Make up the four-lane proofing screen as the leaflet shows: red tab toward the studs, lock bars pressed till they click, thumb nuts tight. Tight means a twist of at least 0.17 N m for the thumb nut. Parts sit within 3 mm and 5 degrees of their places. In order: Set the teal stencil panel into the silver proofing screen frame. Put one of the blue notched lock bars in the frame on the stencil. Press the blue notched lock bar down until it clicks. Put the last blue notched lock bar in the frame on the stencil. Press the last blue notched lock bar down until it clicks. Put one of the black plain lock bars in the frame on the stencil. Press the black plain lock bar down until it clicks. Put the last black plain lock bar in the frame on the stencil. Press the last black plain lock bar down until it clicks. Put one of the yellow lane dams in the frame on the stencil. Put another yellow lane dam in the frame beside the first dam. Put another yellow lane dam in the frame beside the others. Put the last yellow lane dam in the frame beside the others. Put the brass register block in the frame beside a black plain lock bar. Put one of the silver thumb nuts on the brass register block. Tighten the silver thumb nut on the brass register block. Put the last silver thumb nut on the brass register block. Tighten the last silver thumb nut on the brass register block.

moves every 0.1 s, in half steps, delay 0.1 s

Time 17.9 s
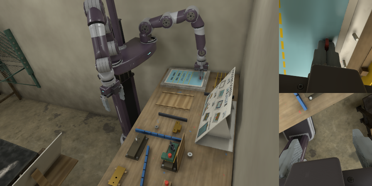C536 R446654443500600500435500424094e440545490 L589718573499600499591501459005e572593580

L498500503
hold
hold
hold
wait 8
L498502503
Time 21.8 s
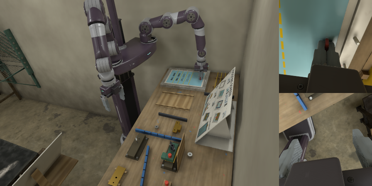C536 R446654443500600500435500424094e440545490 L589720574499600500591501460005e572595580

L497500501
hold
L499500502
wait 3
L497500501
L500504500
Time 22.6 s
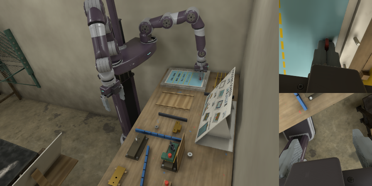C536 R446654443500600500435500424094e440545490 L589720574499600500591501460005e572595580

L499506502
L499506502
L499506502
L497504501
L497502501
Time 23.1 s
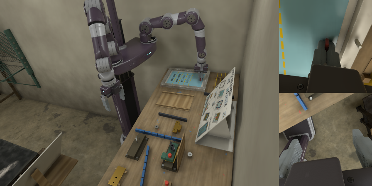C536 R446654443500600500435500424094e440545490 L589722574499600500591501460005e572597580

L499502502
L499504502
hold
L496504502500500500500
L497506501
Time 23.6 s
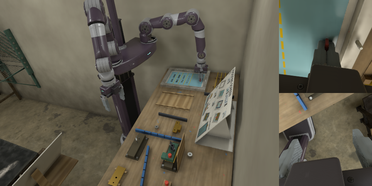C536 R446654443500600500435500424094e440545490 L589723574500600500591500460005e572598580

L499498502
hold
hold
hold
hold
hold
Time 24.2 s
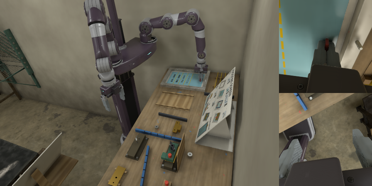C536 R446654443500600500435500424094e440545490 L589723574499600500592501460005e572598580

L497498501500500500514
L497498501500500500511
hold
hold
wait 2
L499490502
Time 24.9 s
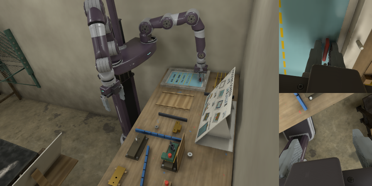C536 R446654443500600500435500424094e440545490 L589723574499600500592501460016e572598579

L499480502
L501464503
L501450503498504499503
L501440503498516499500
L499442502500528500505
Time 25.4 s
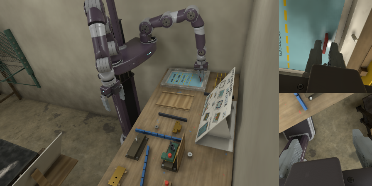C536 R446654443500600500435500424094e440545490 L589716574500600500591500459018e571591580

L499454502500534500500
L499468502500536500503
L499476502502536501500
L498480499501536503500
L497482498499534502500
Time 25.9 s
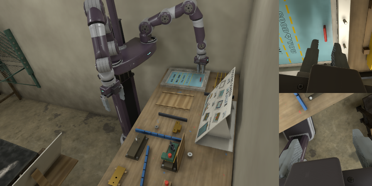C536 R446654443500600500435500424094e440545490 L589704574501600500574500433026e568581581

L499482497500534500504
L498484496500536500500
L496484495500536500500
L497484493500534500500
L495486492500534500503
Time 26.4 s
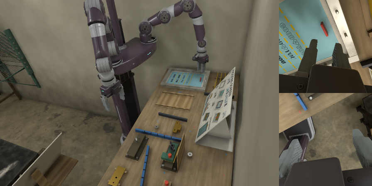C536 R446654443500600500435500424094e440545490 L589700573500600500548500412030e566577581

L494488491500534500500
L495488492500534500500
L495488492500534500500
L494488491500536500500
L494490491500536500500
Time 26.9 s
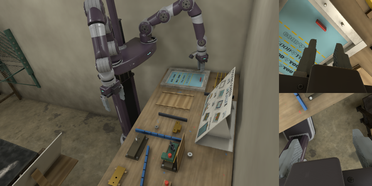C536 R446654443500600500435500424094e440545490 L588697570500600500517500401033e564574579

L495490490500534500504
L493490489500534500500
L492490490500534500500
L494488491500534500500
L494488491499534502500
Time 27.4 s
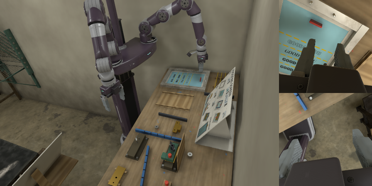C536 R446654443500600500435500424094e440545490 L587694567500600500483500401037e562572577

L495490490497534501500
L495490490498534499503
L495492492500530500500
L496494495500522500500
L498494496500514500500
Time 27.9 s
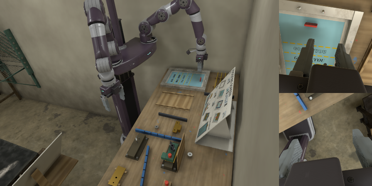C536 R446654443500600500435500424094e440545490 L585692564500600500453500412040e561570576

L498496499500510500500
hold
L499498502
hold
hold
L494498498500502500500
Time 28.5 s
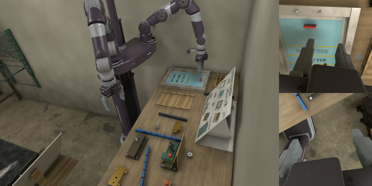C536 R446654443500600500435500424094e440545490 L585691563500600500446500416040e560570575

L489496495500506500500
L482496491500514500500
L474496486500520500500
L463494479500526500500
L456492477500532500497
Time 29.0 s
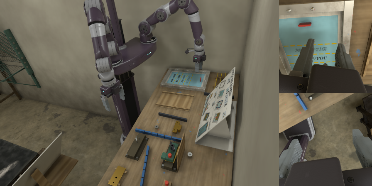C536 R446654443500600500435500424094e440545490 L581691560500600500437500423040e558569573

L451492473500534500500
L448492474500534500500
L449492472500534500500
L451492473499536502500
L452490474499536502500
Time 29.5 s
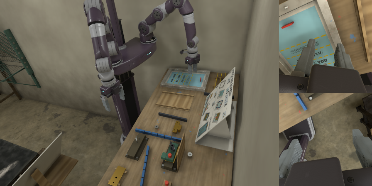C536 R446654443500600500435500424094e440545490 L567689553501600500415501447037e551565566

L451490476499534502500
L449490475500534500500
L449492475500534500497
L451492473499534502500
L454492476499534502500
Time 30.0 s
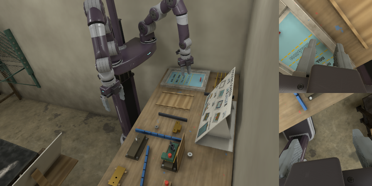C536 R446654443500600500435500424094e440545490 L554687545501600500403501478034e542562559

L461494480500528500500
L467494484500522500500
L478494491499516502500
L487496494499508502500
L496498500500504500500
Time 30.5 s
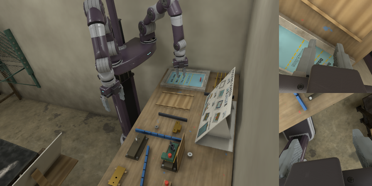C536 R446654443500600500435500424094e440545490 L545685540500600500400500500034e535560554

hold
hold
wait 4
L500500504
hold
hold
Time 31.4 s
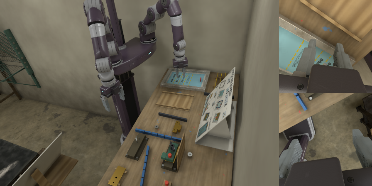C536 R446654443500600500435500424094e440545490 L545685540500600500400500501034e535560554

hold
B501498500
B505492500
B510482500
B515473500
B520465500
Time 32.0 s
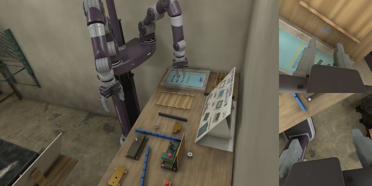C536 R445653439500600500435499424094e439545482 L544685535500600500400500501034e533560546

B525457500
B528451500
B531447499
B532444499
B533443500
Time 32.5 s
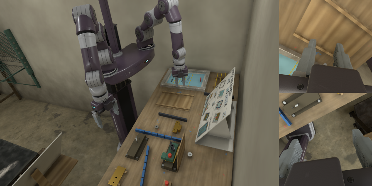C536 R440654412500600500435500424094e434545458 L539685509500600500400500501034e529560522

L499498502 B533443500
B532444500
B530447500
B527452499
B524458499
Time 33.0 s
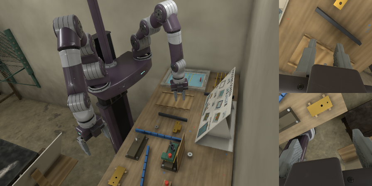C536 R433654376500600500435500424094e428545424 L533685473500600500400500501034e522560488

B520466500
B515474500
B510483500
B505492500
hold
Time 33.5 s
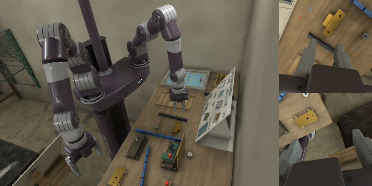C536 R429654357500600500435500424094e424545405 L529685454500600501400500501034e519560469

hold
hold
hold
hold
hold
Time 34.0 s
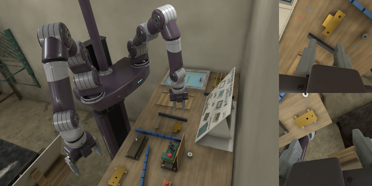C536 R429654357500600500435500424094e424545404 L529685454500600500400500501034e518560468

hold
hold
L494500498
L489502488
L478504474500502500500
